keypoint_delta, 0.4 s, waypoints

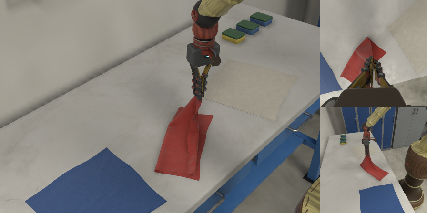R 72 734 954, -8 100 -3, 92 9 39, 1. Camera 868, -5 63 77, 100 8 0

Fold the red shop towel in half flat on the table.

R486492501507501502499500498
